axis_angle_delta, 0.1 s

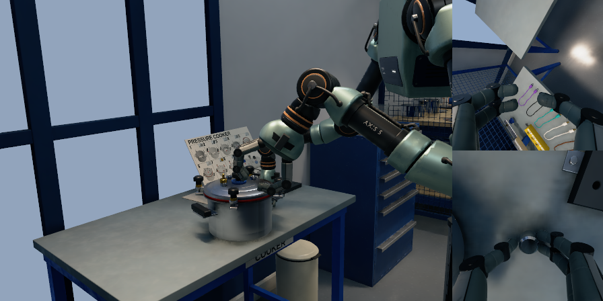R 475 -431 24, 0 0 -100, -30 -95 0, 29, tips 0 -24 145, 12 22 146, -12 23 147. L 438 281 319, 58 0 -81, -81 0 -58, 25, tips 0 22 130, 12 -20 131, -12 -20 130. Base. Camera 322 1064 556, 20 -96 -20, -98 -20 -4

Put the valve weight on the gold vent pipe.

right position: 0.0 0.0 0.0; gripper: 0.8; thumb: 0.0 0.5 0.0; index: 0.0 -0.9 0.0; middle: 0.0 -0.6 -0.1
left position: 0.0 0.0 0.0; rotation: -0.74 -0.67 -0.01 0.1; thumb: 0.0 0.1 0.0; index: 0.0 0.0 0.0; middle: 0.0 0.0 0.0
base: 0.0 0.0 0.0
